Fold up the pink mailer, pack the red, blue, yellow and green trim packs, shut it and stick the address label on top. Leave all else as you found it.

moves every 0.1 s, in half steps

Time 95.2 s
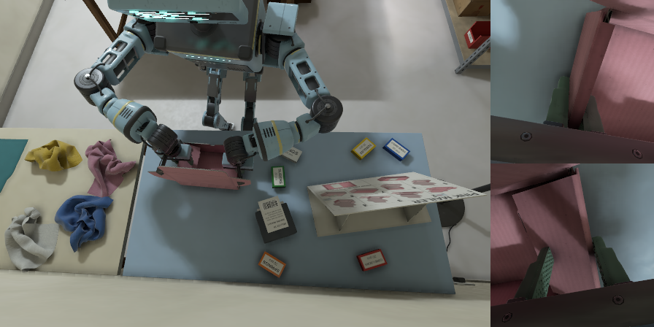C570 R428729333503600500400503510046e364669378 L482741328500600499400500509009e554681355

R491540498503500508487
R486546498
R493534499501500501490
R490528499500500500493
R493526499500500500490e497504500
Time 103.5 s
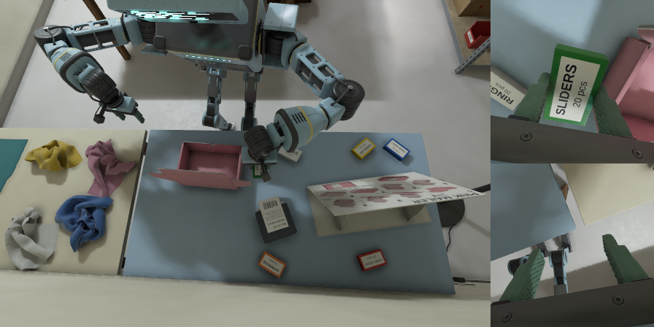C570 R378710371500600501402500518070e322663422 L498717324501600500400501500050e567671362

L392498514501508501500
L393498516500508500500
L392498517499508501500
L395500517499508501500e415492471
L406500514500506500500e421488479
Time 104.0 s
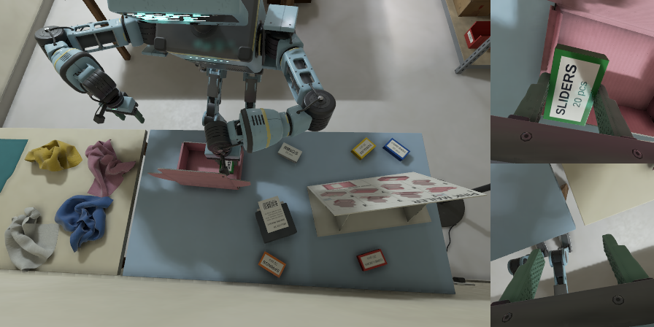C570 R378710371500600501402500518070e322664422 L469716328501600500400501508050e544668352

L442500509e453494489
Le484500496
hold
hold
L500498500
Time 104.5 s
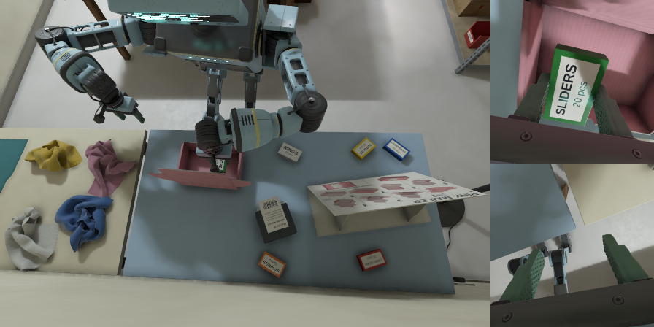C570 R378710371500600501402500518070e322664422 L465716329501600500400501508050e538668350

hold
L498516496
L497544492500502500500
L497564489
L497568486
